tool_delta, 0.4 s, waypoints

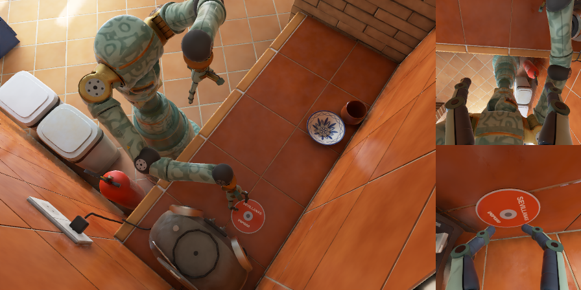R 65 1041 155, 36 84 -41, 75 0 66, 30, tips 0 -21 96, 0 20 97. L -51 708 416, 0 100 0, -60 0 -80, 83, tips 0 49 96, 0 -49 97. Camera 1093, -1 94 34, 100 1 0

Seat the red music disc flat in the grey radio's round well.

R510499534500500500501t500499500i500501500 L500500500500500500470t500483500i500520500
